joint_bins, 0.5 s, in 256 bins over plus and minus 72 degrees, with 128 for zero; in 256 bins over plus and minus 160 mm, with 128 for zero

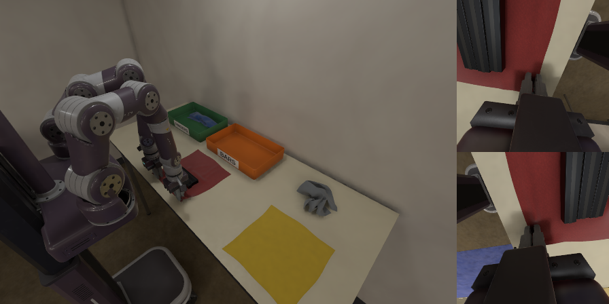R joints -21 17 67 91 3 5 -72, 307 -93 13, 0 0 -100, 100 0 0, 7. L joints -20 47 19 123 -1 -9 -69, 307 97 13, 0 0 -100, -100 0 0, 9. Torso joints 805. Base. Camera 46 -713 760, 53 58 -62, 73 -69 -3

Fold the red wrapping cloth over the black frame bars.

128 129 127 128 125 128 131 11 129 128 128 127 127 129 128 16 128 128 128 128
